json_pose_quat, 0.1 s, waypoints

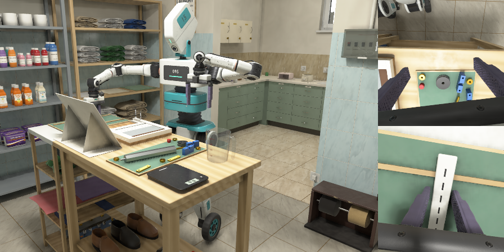R 429 -469 24, 0 0 -100, 99 -17 0, 43. L 316 288 215, 0 0 -100, 0 100 0, 128. Base. Camera 1796 1251 572, -79 -55 -26, -57 82 1
{"right": {"position": [0.429, -0.469, 0.024], "rotation": [0.001, 0.764, 0.646, 0.000], "gripper": 0.043}, "left": {"position": [0.316, 0.288, 0.215], "rotation": [0.000, 0.000, -1.000, 0.000], "gripper": 0.128}, "base": [0.000, 0.000, 0.000]}

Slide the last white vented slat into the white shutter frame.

{"right": {"position": [0.429, -0.469, 0.025], "rotation": [-0.003, 0.766, 0.643, -0.002]}, "left": {"position": [0.317, 0.287, 0.215]}}
